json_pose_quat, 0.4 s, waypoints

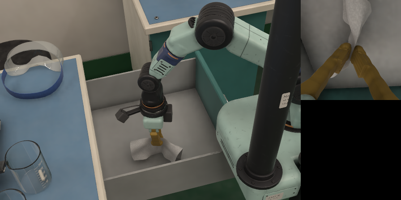R 198 295 81, 0 0 -100, 95 -32 0, 2. Camera -449 408 889, 70 -11 -71, -23 -97 -7
{"arm": {"position": [0.198, 0.295, 0.081], "rotation": [0.001, 0.813, 0.582, -0.003], "gripper": 0.002}}

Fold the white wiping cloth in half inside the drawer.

{"arm": {"position": [0.217, 0.287, 0.072], "rotation": [-0.009, 0.813, 0.582, -0.008], "gripper": 0.005}}
